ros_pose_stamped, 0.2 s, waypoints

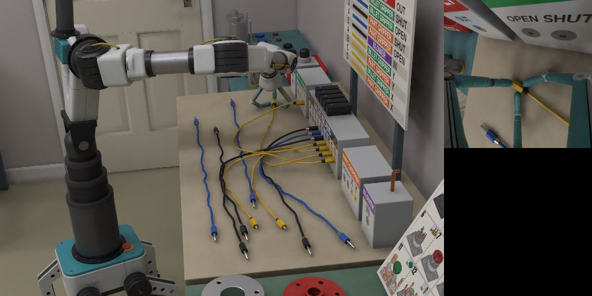R 711 -43 -11, 31 43 -85, -49 -69 -53, 23, tips 0 -19 167, 15 9 166, -16 8 166. Base. Camera -251 -1905 877, 33 83 -45, 91 -40 -6
pose: {position: {x: 0.7113, y: -0.0427, z: -0.0114}, orientation: {x: -0.916, y: 0.291, z: -0.086, w: 0.264}}
gripper: {position: 0.0234}
thumb: {thumb_x: 0.0000, thumb_y: -0.0187, thumb_z: 0.1671}
index: {index_x: 0.0154, index_y: 0.0086, index_z: 0.1661}
middle: {middle_x: -0.0160, middle_y: 0.0081, middle_z: 0.1662}
base: {forward: 0.0000, left: 0.0000, turn_left: 0.000}

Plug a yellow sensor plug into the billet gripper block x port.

pose: {position: {x: 0.7114, y: -0.0427, z: -0.0162}, orientation: {x: -0.915, y: 0.290, z: -0.085, w: 0.267}}
gripper: {position: 0.0252}
thumb: {thumb_x: 0.0000, thumb_y: -0.0186, thumb_z: 0.1666}
index: {index_x: 0.0168, index_y: 0.0092, index_z: 0.1678}
middle: {middle_x: -0.0166, middle_y: 0.0096, middle_z: 0.1678}
base: {forward: -0.0001, left: 0.0002, turn_left: 0.000}
